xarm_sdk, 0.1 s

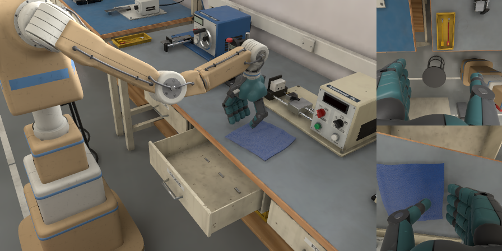R 644 -359 194, 0 1 -100, -18 98 1, 40, tips 0 -35 180, 43 31 183, 14 31 183, -14 31 183, -43 31 183. L 473 701 461, 3 0 -100, 0 -100 0, 156, tips 0 97 180, 43 -93 183, 14 -93 183, -14 -93 183, -43 -93 183. Camera -115 -1193 942, 42 70 -58, 86 -52 0
right.set_servo_cartesian([643.6, -359.3, 194.5, 179.4, 0.2, -169.4])
right.set_gripper_position(217)
right.move_thumb(0.0, -34.9, 179.8)
right.move_index(42.7, 30.9, 183.3)
right.move_middle(14.2, 30.9, 183.3)
right.move_ring(-14.2, 30.9, 183.3)
right.move_little(-42.7, 30.9, 183.3)
left.set_servo_cartesian([473.4, 701.3, 461.2, -179.9, -1.7, -0.1])
left.set_gripper_position(850)
left.move_thumb(0.0, 96.6, 180.2)
left.move_index(42.7, -93.4, 183.4)
left.move_middle(14.2, -93.4, 183.4)
left.move_ring(-14.2, -93.4, 183.4)
left.move_little(-42.7, -93.4, 183.4)

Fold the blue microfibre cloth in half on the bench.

right.set_servo_cartesian([636.2, -363.5, 190.0, 178.8, 0.1, -168.9])
right.set_gripper_position(229)
right.move_thumb(0.0, -35.4, 180.4)
right.move_index(42.7, 32.7, 183.1)
right.move_middle(14.2, 32.7, 183.1)
right.move_ring(-14.2, 32.7, 183.1)
right.move_little(-42.7, 32.7, 183.1)
left.set_servo_cartesian([473.5, 701.4, 461.0, -179.9, -1.7, -0.1])
